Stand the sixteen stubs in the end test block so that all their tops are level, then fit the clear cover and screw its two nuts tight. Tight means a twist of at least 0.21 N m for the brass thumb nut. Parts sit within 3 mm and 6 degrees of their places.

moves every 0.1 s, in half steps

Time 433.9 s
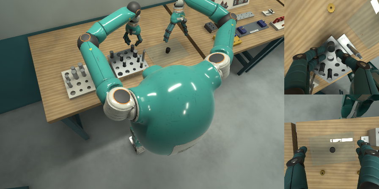C563 R570682442514594468409500459126t500425646i512574647m488574647e630644434 L503694437500600500594500465030t500524645i512476646m488477647e453643381

L440472464t500501500m500499500
L421478452
L416482446
L415486444
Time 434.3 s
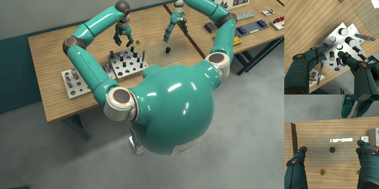C563 R570682442514594468409500459126t500425646i512574647m488574647e630644434 L490689429500600500594500465031t500525645i512476646m488476647e438641371

L417490445
L415490448
L411492446
L414494445
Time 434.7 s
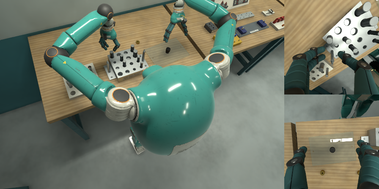C563 R570682442514594468409500459126t500425646i512574647m488574647e630644434 L471687417500600500594500465031t500525645i512476646m488476647e424640356

L414496445
L413498447
L411500446
L412500444
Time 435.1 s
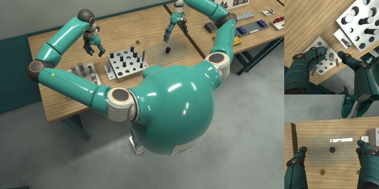C563 R570682442514594468409500459126t500425646i512574647m488574647e630644434 L451686405500600500594500465031t500525645i512476646m488476647e415638337

L412504444
L414510445
L416514446
L421518450e495482430
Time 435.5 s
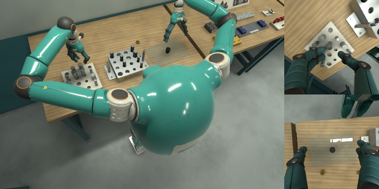C563 R570682442514594468409500459126t500425646i512574647m488574647e630644434 L430688392500600500594500465031t500525645i512476646m488476647e411637319

L432524457e498488444
L454536471e498502466
L477548488
L491554499
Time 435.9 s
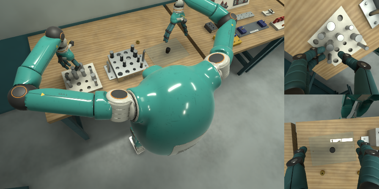C563 R570682442514594468409500459126t500425646i512574647m488574647e630644435 L419696385500600500594499465031t500525645i512476646m488476647e410636311

L499554502
L500542500
L500526500
hold
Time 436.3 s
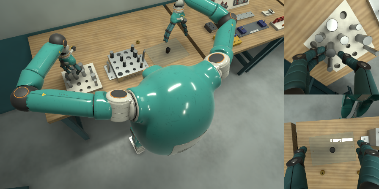C563 R570682442514594468409500459126t500425646i512574647m488574647e630644435 L419705385500600500594500465031t500525645i512476646m488476647e410640311

L502504501
hold
L500500500
Lt500496500i500503500m500504500
L500506500i500504500m500505500
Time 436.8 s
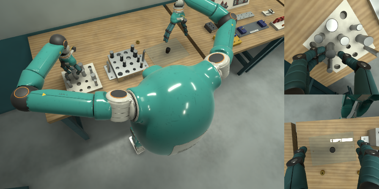C563 R570682442514594468409500459126t500425646i512574647m488574647e630644435 L419705385500600500594500465030t500524645i512476646m488477647e410640311

L500512500t500496500i500504500m500505500
L500510500t500496500i500504500m500505500
L502504501t500496500i500504500m500500499
L502502501t500496500i500504500
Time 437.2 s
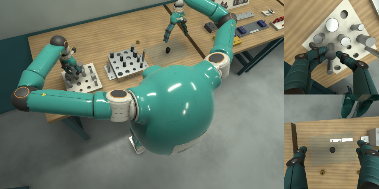C563 R570682442514594468409500459126t500425646i512574647m488574647e630644435 L419707385500600500594500465022t500520645i512480646m488481647e410641312

Lt500498499i500502500m500504499
Lt500492497i500506498m500510498
Lt500489495i500510496m500513496
Lm500511497
Lt500488496i500509497m500511497
L500496500
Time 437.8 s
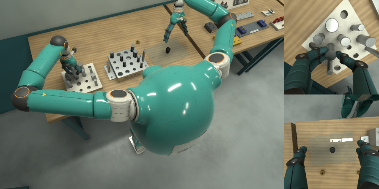C563 R570682442514594468409500459126t500425646i512574647m488574647e630644435 L419707385500600500594500465019t500518645i512482646m488482646e410641312

L500474500
L500446500
L500420500t500486495i500510497m500512496
L504406500t500485493i500511496m500513495
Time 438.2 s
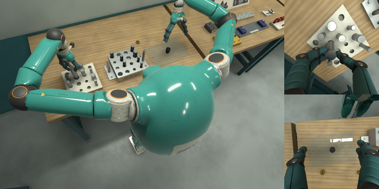C563 R570682442514594469409500459126t500425646i512574647m488574647e630644435 L419695385500600500594500465019t500518645i512482646m488482647e410637311

L525410502t500483493i500512496m500515495
L550422503
L577440509
L597454512e505486541
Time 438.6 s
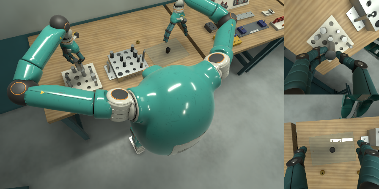C563 R570682442514594468409500459126t500425646i512574647m488574647e630644435 L432680387500600500594500465018t500518645i512482646m488482647e411633314

L606468513e507488552
L607476511e508494558
L608488512e511500569
L608494512e515502573
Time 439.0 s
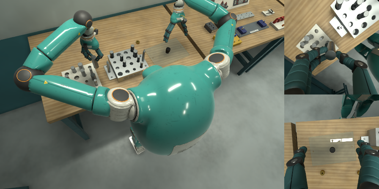C563 R570682442514594468409500459126t500425646i512574647m488574647e630644434 L455676389500600500594500465018t500518645i512482646m488482647e413631327

L608504512e521504579
L607512511e527504581
L603526509e531512581
L596536509e534518576
